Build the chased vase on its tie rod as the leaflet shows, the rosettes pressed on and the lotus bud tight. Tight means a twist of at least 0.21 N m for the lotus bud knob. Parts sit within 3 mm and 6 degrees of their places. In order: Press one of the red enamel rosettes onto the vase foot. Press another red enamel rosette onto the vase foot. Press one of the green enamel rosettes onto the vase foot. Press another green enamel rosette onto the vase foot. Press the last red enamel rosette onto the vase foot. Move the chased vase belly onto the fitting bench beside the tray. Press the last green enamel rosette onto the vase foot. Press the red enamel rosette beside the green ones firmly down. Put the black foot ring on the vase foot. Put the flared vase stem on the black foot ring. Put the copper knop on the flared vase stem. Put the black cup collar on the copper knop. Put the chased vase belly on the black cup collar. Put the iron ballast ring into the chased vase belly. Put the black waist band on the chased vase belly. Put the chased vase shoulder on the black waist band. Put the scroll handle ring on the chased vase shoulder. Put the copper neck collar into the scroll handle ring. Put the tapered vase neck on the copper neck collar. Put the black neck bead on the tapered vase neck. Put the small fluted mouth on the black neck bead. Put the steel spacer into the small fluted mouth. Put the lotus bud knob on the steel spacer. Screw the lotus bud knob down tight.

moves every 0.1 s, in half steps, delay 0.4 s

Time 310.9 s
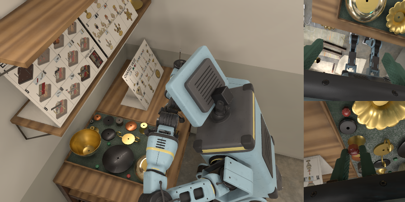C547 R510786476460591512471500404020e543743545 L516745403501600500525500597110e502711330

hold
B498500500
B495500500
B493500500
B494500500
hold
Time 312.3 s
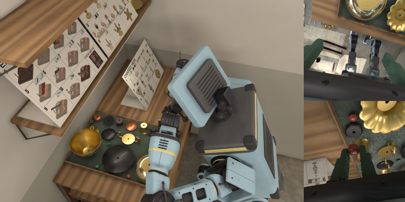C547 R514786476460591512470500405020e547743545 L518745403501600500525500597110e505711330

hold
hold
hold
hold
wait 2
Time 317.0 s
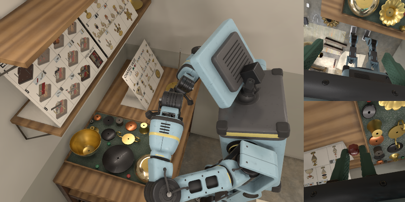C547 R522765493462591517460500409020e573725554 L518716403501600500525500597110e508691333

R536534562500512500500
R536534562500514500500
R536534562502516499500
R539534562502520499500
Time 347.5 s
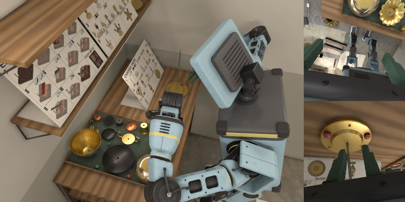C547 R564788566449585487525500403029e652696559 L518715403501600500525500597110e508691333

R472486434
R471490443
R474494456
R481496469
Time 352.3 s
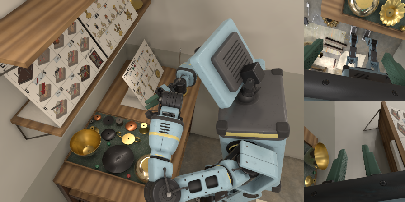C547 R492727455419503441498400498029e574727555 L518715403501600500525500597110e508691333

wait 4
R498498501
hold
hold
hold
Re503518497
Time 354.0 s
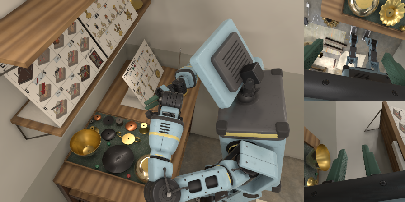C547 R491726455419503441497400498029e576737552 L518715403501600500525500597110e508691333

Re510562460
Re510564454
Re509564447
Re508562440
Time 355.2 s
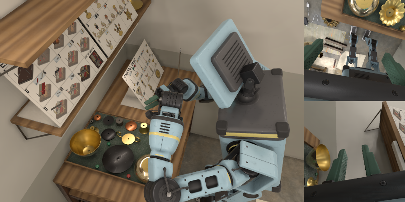C547 R491727455419503441497400498029e583779517 L518716403501600500525500597110e508691333

hold
hold
B500495496
B499488489
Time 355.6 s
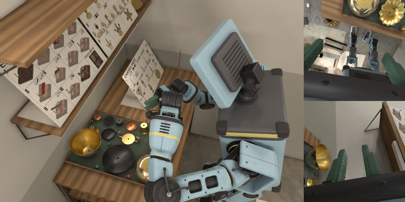C547 R491727455419503441497400498029e583780513 L518716403501600500525500597110e508691333

B498480482
B497474477
B496470474
B496469473
B497470473
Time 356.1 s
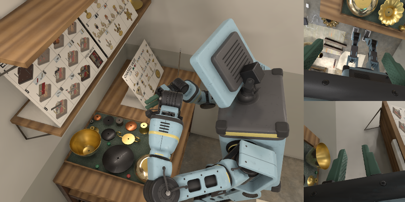C547 R492727458418503442497400498029e585780516 L518716405501600500527500596110e507691336

B497474476
B498480482
B499487489
B499495495
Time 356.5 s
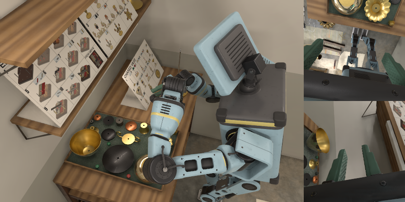C547 R502727481414503449497400498029e600780532 L523715427501600500535500594110e505691361

B500499493
B501500485
B501499474
B501498463
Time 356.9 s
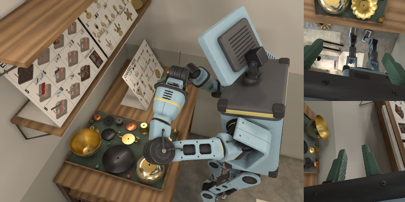C547 R508727494411503454497400499029e607780538 L527715439501600499539500592110e506691371

B501497453
B501496444
B501496437
B502496431
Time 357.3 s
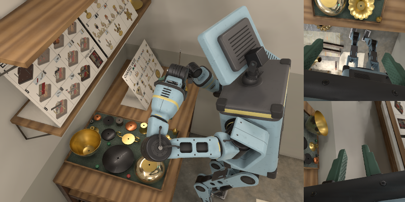C547 R510727500409503459497400499029e614780539 L526716444501600500545500590110e500691380

B502495426
B502495422
B502495421
B502495421
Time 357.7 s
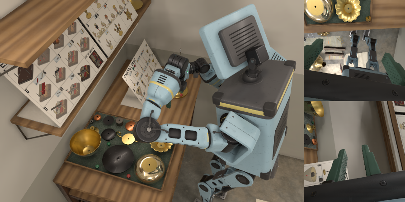C547 R522727520403503475497400499029e631780540 L528715461501600499559500580110e491691404

B502496423
B502496427
B502496431
B501496437
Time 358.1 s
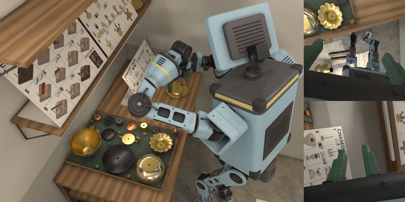C547 R543727542400503499497400500029e654780536 L535715484501600499577500564110e485691438

B501497445
B501497454
B501498464
B501499474
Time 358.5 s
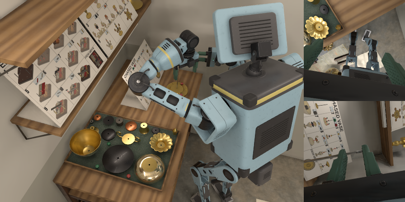C547 R566727558402503520497400501029e673780528 L545715503501600499589500546110e487691467

B501499486
hold
hold
hold
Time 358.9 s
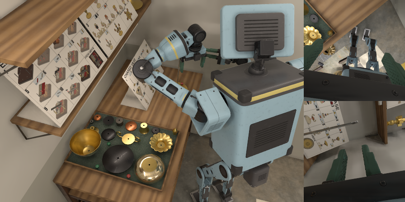C547 R582727565406503533497400501029e682780522 L554715513500600499594500534110e491691483

hold
hold
hold
R500510500e518498514 L500510503e500514506
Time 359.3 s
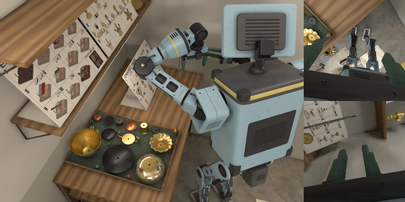C547 R584727566406503534497400501029e683780522 L555715514500600499595500533110e491691484

R498528501497500500500e538502531 L500526503497500500500e497536518
R500546503e541516541 L500540503e497556527
R500552503499500498500e537526542 L500548503499500498500e495564528
R500554500e533528538 L500552500e494564524
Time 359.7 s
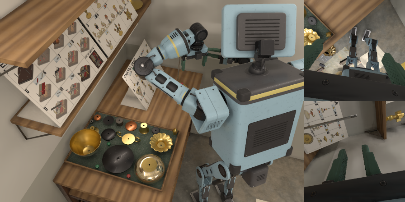C547 R583727566406503534497400501029e684780523 L555716514500600499595500533110e491692485

R502544499e525528531 L500548497e496556520
R502540499e517532528 L500542497e497550518
R500532500e510532526 L500534500e499542517
R499536498e510532523 L500538500e500544516
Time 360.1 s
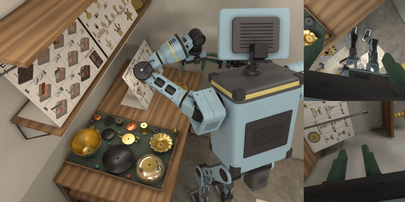C547 R583739566406505535496400503029e693785531 L555727515501600497595500533110e490705490

R500534500501500502500e510530520 L500536500e501542513
R502536499e513528521 L500536497501500502500e499540511
R500536497e514526522 L500538497e499540511
R500534500e511522525 L502536499e499538508
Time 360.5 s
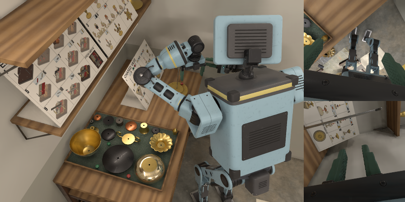C547 R583748566406505535496400503029e695792536 L555736515501600497595500533110e489716494

R500522500503500500500e508518527 L500524500e501530507
Re508502525 L500512500503500500500
L502502499
L502500499500500500500
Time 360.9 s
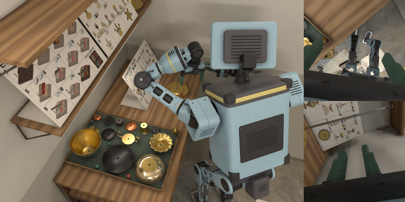C547 R583756566406504535497400502029e698798541 L555744514501600498595500533110e489724496

hold
hold
L490504498501498502500
L478506493501494502494e478494469
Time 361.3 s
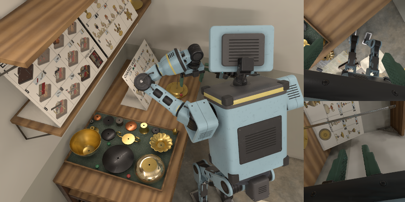C547 R583756566406503535497400501029e699798545 L555745514500600500594500533110e489726497

L463512488504488502500e467490447
L450516483505486503491e460492431
L440518481507484505500e456490414
L435518477507480505495e459490402
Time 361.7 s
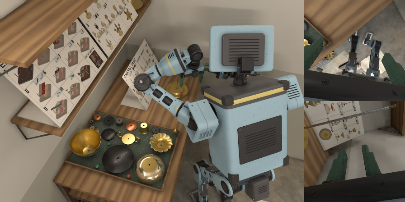C547 R584757566406503535497400501029e699798544 L553746514500600499594500535108e487726494

L434518476507480505500e463492397
L434522476507480505495
L432520477507480505500
L432522474507480505495
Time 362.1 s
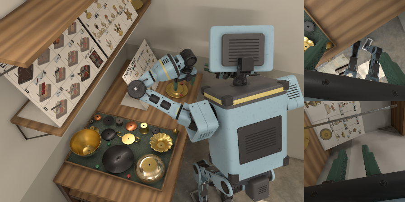C547 R583756566406503535497400501029e699798544 L542749510497600504590501544094e481724482

L432520474508480506500
L434522476508480506495
L432522477507480505500
L432520477507480505497
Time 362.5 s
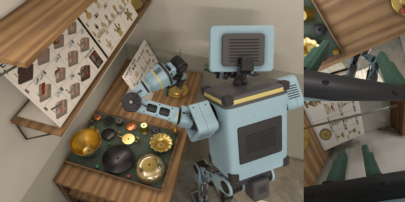C547 R583757566406503535497400501029e699798544 L526754504492599509581501559084e473728456

L432520474505480506500
L432520472505480506500
L432520472504482505500
L432522472502484506496
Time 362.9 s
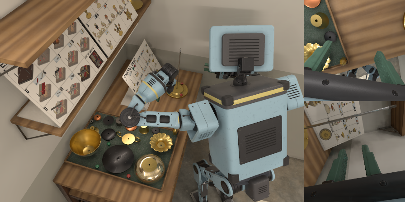C547 R583757566406503535497400501029e699798544 L511759499487598513571500571076e472734438

L432520472502484506500e520520437
L432518472502482506500
L432518472502482506500
L432520472502482506497
